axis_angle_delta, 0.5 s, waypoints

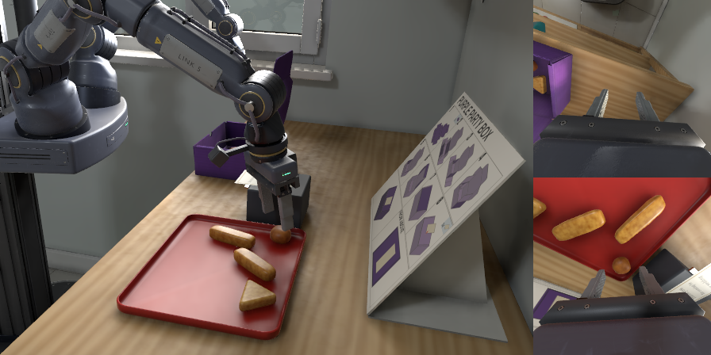R 574 -474 62, 18 10 -98, -43 90 2, 61. L 498 218 110, 17 -1 -98, 1 100 0, 50. Base. Camera 509 -1215 437, 5 92 -38, 100 -4 5

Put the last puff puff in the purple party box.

right position: 0.7 0.3 -4.1; rotation: -0.09 0.05 1.00 18.1; gripper: 5.8
left position: 0.0 0.0 0.0; rotation: -0.85 0.52 0.12 0.1
